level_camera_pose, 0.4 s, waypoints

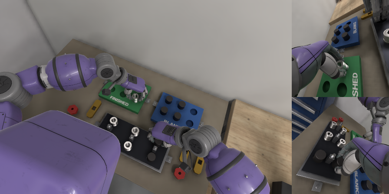R 92 651 172, 0 100 0, -82 0 57, 23, tips 15 27 124, 24 65 125, 6 65 125, -10 43 56. L 0 668 366, 0 100 0, -100 0 -6, 22, tips 15 -27 124, 24 -64 126, 6 -64 125, -10 -43 56. Camera 709, 6 87 48, 100 -7 0
R523663293500600500418500557023t500500500i500500500m500500500r500500500 L500667342500600500400500494022t500500500i500500500m500500500r500500500

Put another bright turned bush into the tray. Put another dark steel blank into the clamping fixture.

R523663293500600500418500557008t501513496i499494498m500494498 L500668342500600500400500494007t501487496i499509497m499504499
